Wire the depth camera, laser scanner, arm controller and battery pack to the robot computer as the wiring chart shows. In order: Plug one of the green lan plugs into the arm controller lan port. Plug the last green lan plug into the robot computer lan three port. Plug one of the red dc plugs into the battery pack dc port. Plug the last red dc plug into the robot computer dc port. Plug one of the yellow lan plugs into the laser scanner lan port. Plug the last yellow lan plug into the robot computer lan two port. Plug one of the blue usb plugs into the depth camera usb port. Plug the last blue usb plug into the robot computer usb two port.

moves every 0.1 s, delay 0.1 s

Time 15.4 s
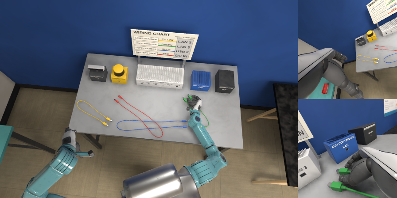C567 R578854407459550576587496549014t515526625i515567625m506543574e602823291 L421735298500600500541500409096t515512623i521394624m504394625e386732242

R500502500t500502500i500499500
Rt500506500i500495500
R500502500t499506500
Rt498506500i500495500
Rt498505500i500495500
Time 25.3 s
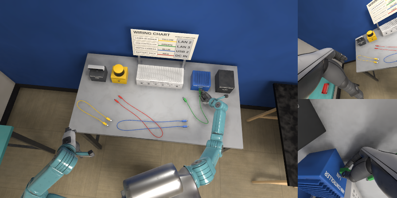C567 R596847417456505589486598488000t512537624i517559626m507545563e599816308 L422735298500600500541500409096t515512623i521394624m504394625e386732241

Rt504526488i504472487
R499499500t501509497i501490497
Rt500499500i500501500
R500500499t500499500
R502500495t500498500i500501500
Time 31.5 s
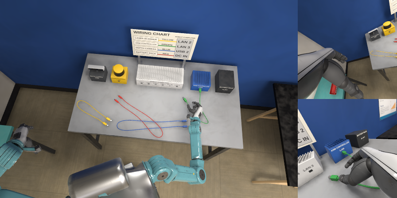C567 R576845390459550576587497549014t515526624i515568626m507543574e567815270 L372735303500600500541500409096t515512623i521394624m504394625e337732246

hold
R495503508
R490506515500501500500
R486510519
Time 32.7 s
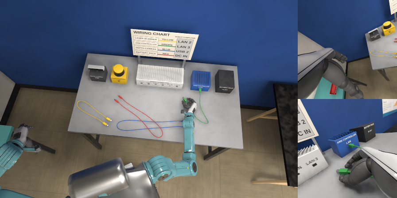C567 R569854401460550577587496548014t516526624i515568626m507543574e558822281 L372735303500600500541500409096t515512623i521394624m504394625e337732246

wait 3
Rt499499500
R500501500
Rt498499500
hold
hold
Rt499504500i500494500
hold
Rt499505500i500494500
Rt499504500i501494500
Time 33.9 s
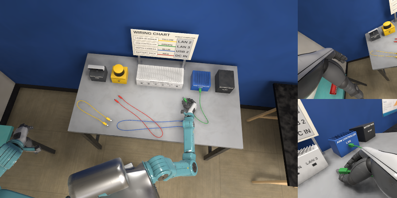C567 R569854401460550577587497548010t516528624i515564626m507543574e558822281 L372735302500600500541500409096t515512623i521394624m504394625e337732246

Rt499504500i501494500
Rt499504500i501494500
Rt498505500i500495500
Rt499505498i501494498
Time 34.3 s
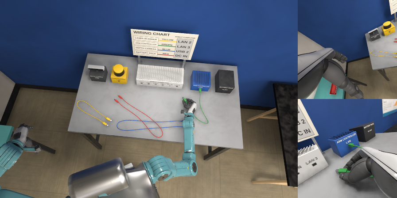C567 R569854401460550577587497548004t517532625i516558626m507543574e558822281 L372735303500600500541500409096t515512623i521394624m504394625e337732246

Rt499509497i501491496m500500497
Rt499508497
Rt499506498i501495498m500500497
Rm500500497
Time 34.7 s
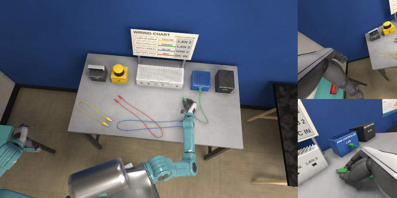C567 R569854401460550577587497548003t517532624i516557625m507543572e558822281 L372735303500600500541500409096t515512623i521394624m504394625e337732246

R500499500m500500497
R500495500m500500497e504497499
R500489500e506496498
R500482500m500500497e508494497
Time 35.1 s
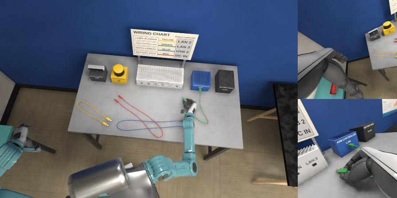C567 R569853401460550577587497548003t516532624i516557625m507543568e559822281 L372735303500600500541500409096t515512623i521394624m504394625e337732246

R500479500e508493497
R500479500e508493498
R500483500e507495499
R500488500e505496499
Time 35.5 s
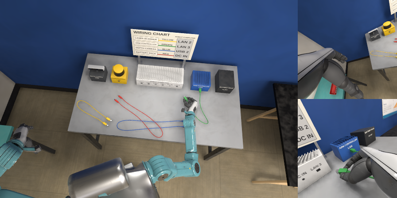C567 R569846401460550577587497548003t516532624i516557625m507543566e562820280 L372735303500600500541500409096t515512623i521394624m504394625e337732246

R500494500e502498500
R500497500t501506498m500501500e501499500
hold
hold
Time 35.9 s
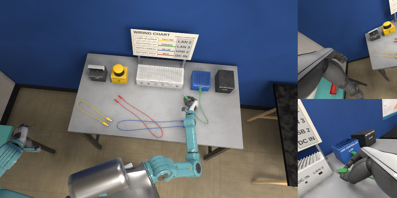C567 R569842401460550577587497548003t516532624i516557625m507544566e563819280 L372735303500600500541500409096t515512623i521394624m504394625e337732246

hold
hold
R499498501498502504500t502507499i501493498
R498495502495504508500t502508498i501492497m500500499
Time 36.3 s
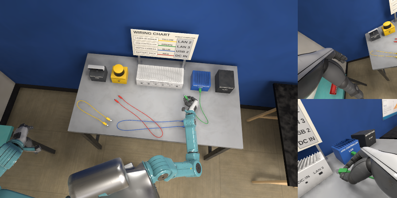C567 R569842401460550577587497548003t516533624i516557625m507544566e563819280 L372735303500600500541500409096t515512623i521394624m504394625e337732246

R496493502493506513500m500501498
R493494502491508517500
R490495502489510521500t500508498m500500498e500497514
R487496503488511524500e499498517
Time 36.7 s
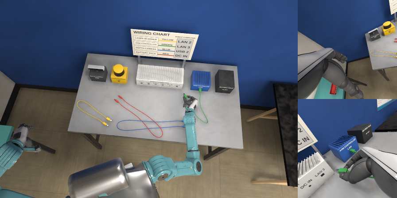C567 R567840402457550575590516540003t517533624i516557625m507545564e564818282 L372735303500600500541500409096t515512623i521394624m504394625e337732246

R486499503489511525500e496501517
R486502503490511526500e492504516
R486504503491511526500e490505515
R486506503492511526500e488506514
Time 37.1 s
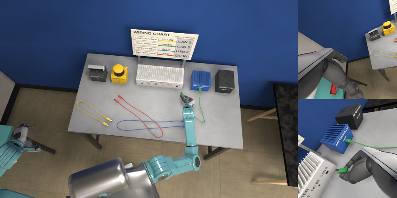C567 R561839403452545575582553521003t517533624i516557625m507545563e562818289 L372735303500600500541500409096t515512623i521394624m504394625e337732246

R487508504493511526500e486506513
R488509505495511527500e485507511
R490509506496511527500
R492510506497511527500t500509497i501492497
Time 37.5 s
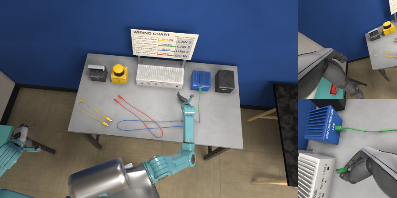C567 R556842405449533580558582503003t517533624i516557625m507545563e556821295 L372735303500600500541500409096t515512623i521394624m504394625e337732246

R494510508498511527500t500508498i501492498
R495510509499511526500t501510497i502491497
R496508509500509523500t501511496i502488496
R498507508500508519500t501513496i502486495
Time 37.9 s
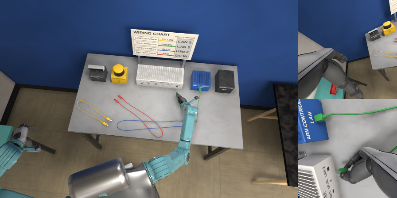C567 R553845408453516587522597493003t517533624i516557625m507545563e549824299 L372735303500600500541500409096t515512623i521394624m504394625e337732246

R499505508500506513500t501511497i501488496
R500503510501503507500t501509498i502490497
R501502510501501503500t501507498i501492498
R501501508
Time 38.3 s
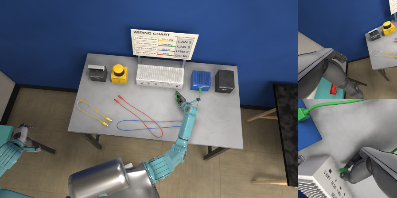C567 R552847412458506590500600493003t517533624i516557625m507545563e545825303 L372735303500600500541500409096t515512623i521394624m504394625e337732246

R501500505
hold
hold
hold
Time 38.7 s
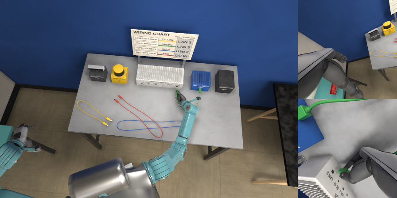C567 R553847414458506591500600493003t517533624i516557626m507545563e545824305 L372735303500600500541500409096t515512623i521394624m504394625e337732246

R500500504500501497500
R499499507499502494500
R500499507
R500499505
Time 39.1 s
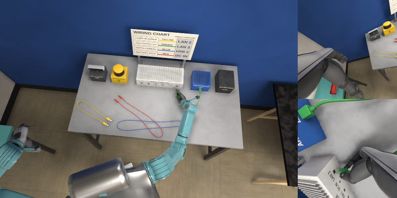C567 R553847416460509591505600493003t517533624i516557626m507545563e545823306 L372735303500600500541500409096t515512623i521394624m504394625e337732246

R501500503
R501500503
R500500503499500502500
R500499503497500503500
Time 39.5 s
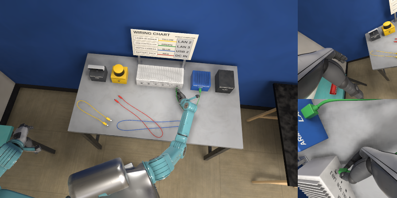C567 R553847418460509591505600492003t517533624i516557626m507545563e545822308 L372735303500600500541500409096t515512623i521394624m504394625e337732246

R499498502497503501500
R498499502499506497500
R497501502504505493500
R499503503507501492500t500508498i501491497
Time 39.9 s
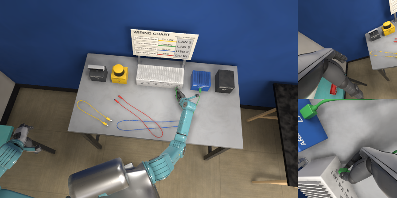C567 R553847418465511593505599490003t517533624i516557626m507545563e544822309 L372735302500600500541500409096t515512623i521394624m504394625e337732246

R502504503507495498500t500510497i502489496
R505503504504492504500t500512497i502487495
R505500504500492509500t501514496i502486494
R503499504495493509500t502515495i503484493
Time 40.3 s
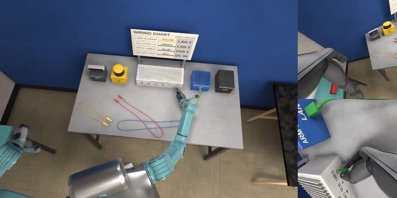C567 R553847419459505591506600498002t516533624i516557626m507545563e544823308 L372735302500600500541500409096t515512623i521394624m504394625e337732246

R501497504492498503500t503517494i503482493
R499495503492503496500
R497498502498505495500i503483493
R498501503504504498500i503482493
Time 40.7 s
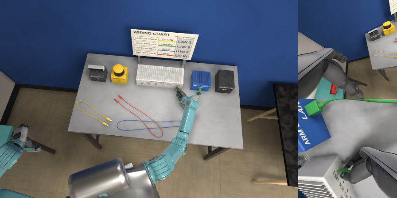C567 R553847420458513590504599488002t516534624i516557626m507545563e547819312 L372735302500600500541500409096t515512623i521394624m504394625e337732246

R499502502505502500500
hold
R500500502
hold
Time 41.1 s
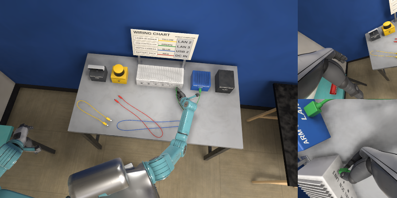C567 R553847420460509591505600493002t516534624i516557626m507545563e545821310 L372735302500600500541500409096t515512623i521394624m504394625e337732246

hold
R499501503502503500500t504525490i505474487e499502497
R498501504505505500500t505531486i507468483
R499502505505500503500t505532485i507467482
R502501506504494506500
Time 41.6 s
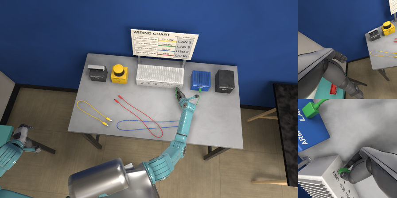C567 R553847420464505593505600497001t516534624i516557625m507545563e545822308 L372735302500600500541500409096t515512623i521394624m504394625e337732246

R504498507499492502500
R504497508494493496500
R501494508492498492500
R498493508492504492500
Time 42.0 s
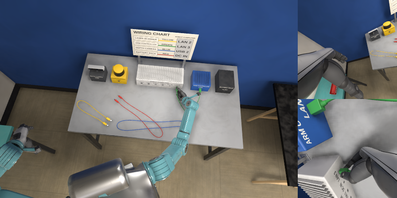C567 R554847421455510589505600492001t515535624i516557625m507545563e547819312 L372735302500600500541500409096t515512623i521394624m504394625e337732246

R496495508497508498500
R496498508503510505500
R497501508509507508500
R499501508511502507500
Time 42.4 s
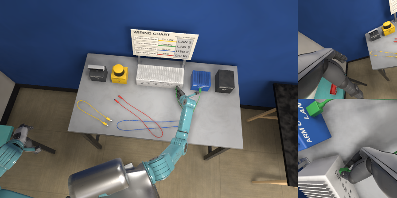C567 R553847421465512593504599489000t516536623i516558626m507545563e546819312 L372735302500600500541500409096t515512623i521394624m504394625e337732246

R501500509509496501500
R503499510505493496500
R501497509499495496500t503531486
R500495508495500498500
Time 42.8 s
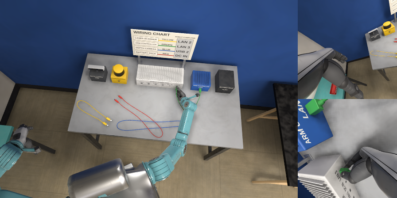C567 R553847422459504591504600498000t516536623i516557626m507545563e545820311 L372735302500600500541500409096t515512623i521394624m504394625e337732246

R499496505
R499498502499501500500
hold
hold
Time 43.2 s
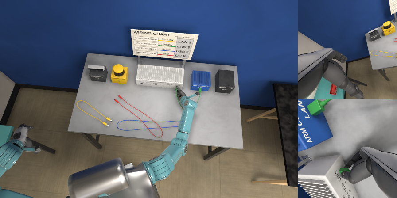C567 R553847421460509591505600492000t515536623i516558626m507545563e546819311 L372735302500600500541500409096t515512623i521394624m504394625e337732246

hold
R499500500
R499500498
R499501498
R499500498t502525489i505472486m500501499
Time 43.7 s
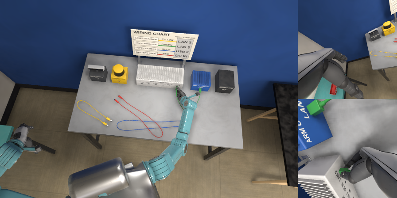C567 R553847421460509591505600493001t516535624i516557626m507545563e546820311 L372735303500600500541500409096t515512623i521394624m504394625e337732246

hold
Rt502528487i506469484
Rt502531485i506466482
Rt501517494i503482493
R500500499t501500500i501500500
R500500500t500499500i500501500
R500500501t499498500i499501500
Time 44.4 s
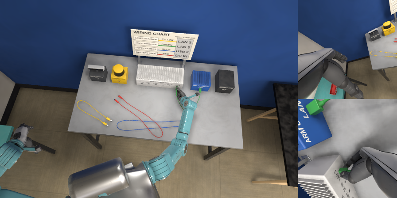C567 R553847421460509591505600493003t517534624i519558626m507546562e546820310 L372735303500600500541500409096t515512623i521394624m504394625e337732246

R501500498500501500500i499501499
R503499492t499498499i499502499
R506498486500499499500t499492500i498508499m500499505
R508497482499497498500t499493500i498509499m500498507
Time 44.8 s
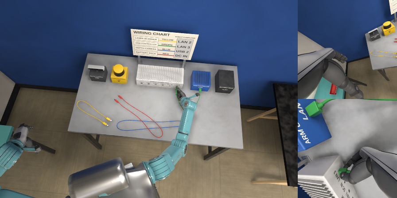C567 R554847420461509592505600493006t516532624i517561626m507546562e547821309 L372735303500600500541500409096t515512623i521394624m504394625e337732246

R507494483497491492500t499496501i499506500m499499508e518494489
R504490488495482485500i500501500m499499507
R498487493495475479500m500500502
R492486495496474478500i500498500m500500502
